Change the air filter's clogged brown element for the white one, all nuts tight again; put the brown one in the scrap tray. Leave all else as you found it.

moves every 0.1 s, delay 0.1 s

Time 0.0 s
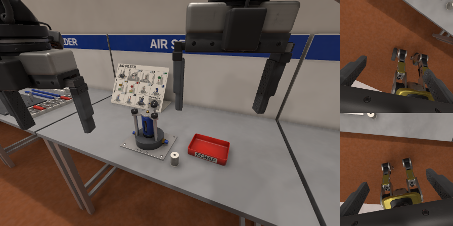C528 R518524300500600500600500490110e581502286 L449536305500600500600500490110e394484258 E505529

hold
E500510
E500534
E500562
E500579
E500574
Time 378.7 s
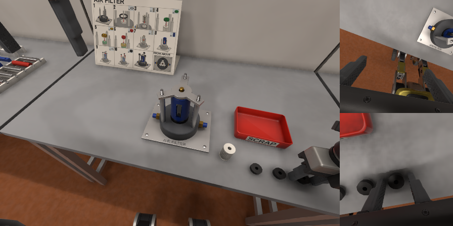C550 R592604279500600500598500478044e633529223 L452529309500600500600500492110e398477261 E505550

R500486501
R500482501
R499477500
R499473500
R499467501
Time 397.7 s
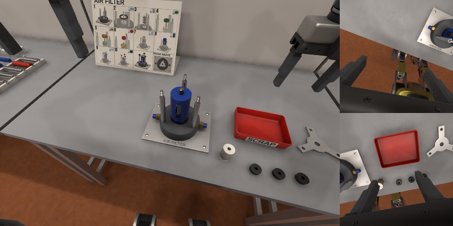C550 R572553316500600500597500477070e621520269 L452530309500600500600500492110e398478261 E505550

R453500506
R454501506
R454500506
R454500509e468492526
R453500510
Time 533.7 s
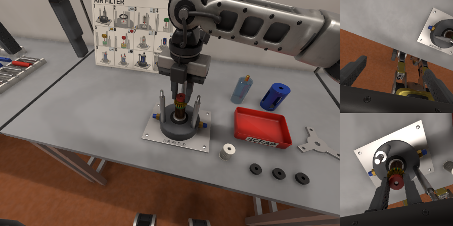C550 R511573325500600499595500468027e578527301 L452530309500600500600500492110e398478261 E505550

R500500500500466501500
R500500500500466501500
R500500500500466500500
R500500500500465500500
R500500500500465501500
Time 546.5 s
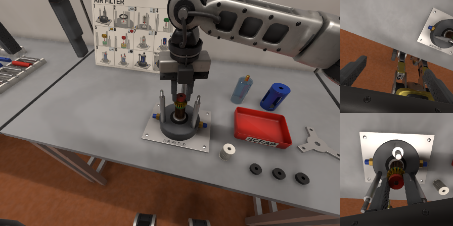C550 R511573325500600499599500511027e578527302 L452530309500600500600500492110e398478261 E505550

R500500500500460500500
R500500500500466501500
R500500500500481501500
hold
hold
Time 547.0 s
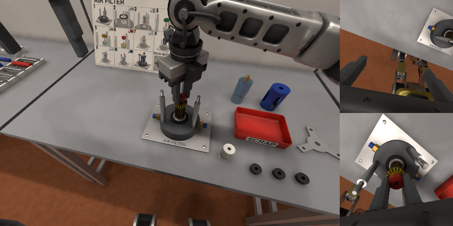C550 R511573325500600499579500561027e578528302 L452530309500600500600500492110e398478261 E505550

R500500500500500500500
hold
hold
R500499500
hold
R500498500
R500498501
R500500500
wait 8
R500500501
hold
hold
hold
hold
R500500500
hold
hold
R500500500500500500515
hold
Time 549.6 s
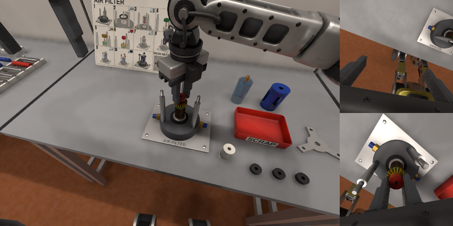C550 R511573325500600499579500561027e578528302 L452530309500600500600500492110e398478261 E505550

hold
hold
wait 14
R500500500500507500500
R500500500500519500500
R500500500500528500500
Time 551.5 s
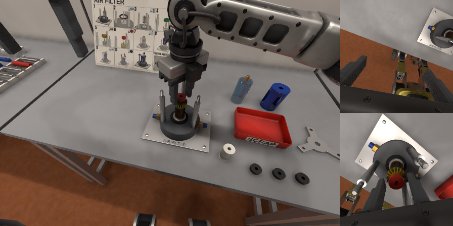C550 R511573325500600499582500558042e578528302 L452530309500600500600500492110e398478261 E505550

R500500500500531500500
R500500500500531499500
R499500500500531499500
R499500500500531500500
R500500501500531500500
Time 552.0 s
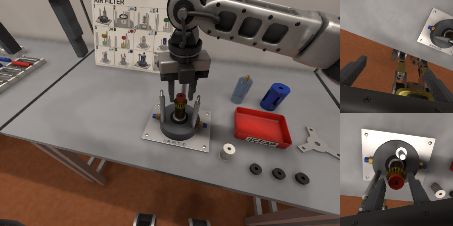C550 R511573325501600499600499506042e577527302 L452530309500600500600500492110e398478261 E505550

R501500500500531500500
R501500500500531500500
R500500500500531500500
R500500500500531499500
R500500500500531499500
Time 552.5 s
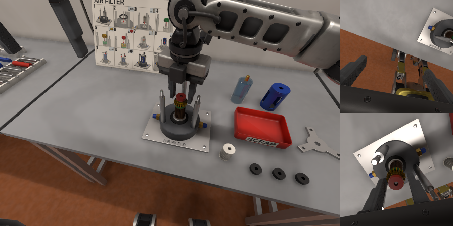C550 R511573325500600499587499451042e578527302 L452530309500600500600500492110e398478261 E505550

R500500500500531500500
R500500500500531500500
R500500500500531500500
R500500500500531500500
R500500500500531500500
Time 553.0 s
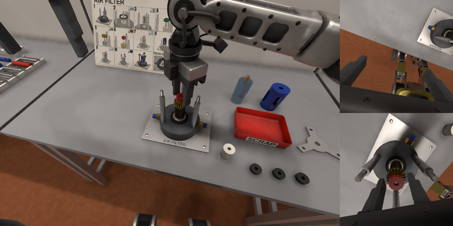C550 R511573325500600499551499414042e578527302 L452530309500600500600500492110e398478261 E505550

R500500500500531500500
R499500500500531499500
R499500500500531499500
R500500500500531500500
R501500500500531500500
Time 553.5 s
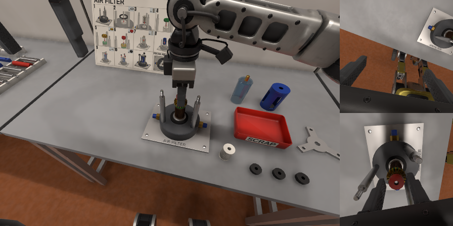C550 R510573325500600498495499400042e577527302 L452530309500600500600500492110e398478261 E505550

R500500500500531500500
R500500500500531500500
R500500499500531499500
R500500499500531499500
R500500500500524500500
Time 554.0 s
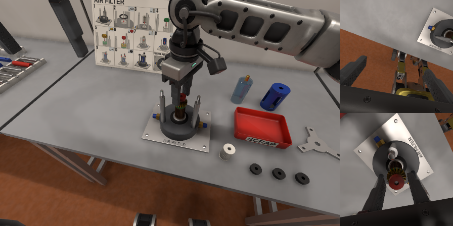C550 R511573325500600499436499423042e578527302 L452530309500600500600500492110e398478261 E505550

R500500501500512500500
hold
R500500500
hold
hold
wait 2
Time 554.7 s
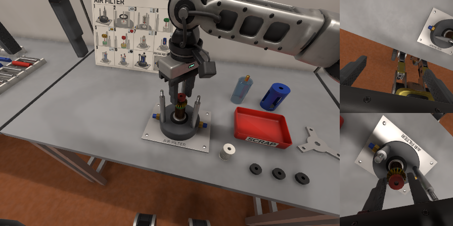C550 R511573325500600499421499439042e578527302 L452530309500600500600500492110e398478261 E505550

R500500500500500500496
hold
R500500500500500500496
R500500500500500500496
R500500500500500500496
R500500500500500500496
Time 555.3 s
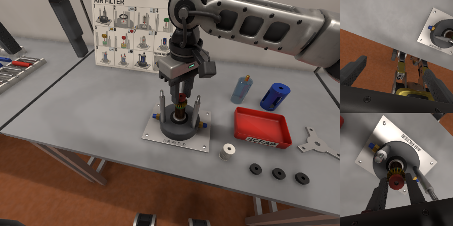C550 R511573325500600499421499439034e578527302 L452530309500600500600500492110e398478261 E505550

R500500500500500500496
R500500500500500500496
R500500500500500500496
hold
R500500500500500500496
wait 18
R500500500500491500500
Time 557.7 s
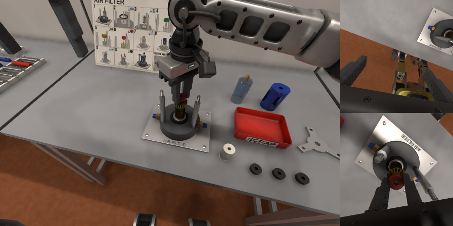C550 R511573325500600499421499439027e578527302 L452530309500600500600500492110e398478261 E505550

R500500500500475500500
R500500500500464501500
R500500500500461501500
R500500500500460501500
R500500500500460500500
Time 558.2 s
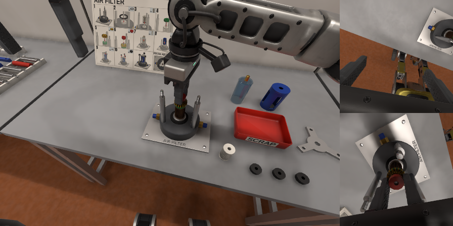C550 R511573325500600499463499407027e578527302 L452530309500600500600500492110e398478261 E505550

R500500500500460500500
R500500500499460501500
R500500500499460501500
R500500500500460501500
R500500500500459500500
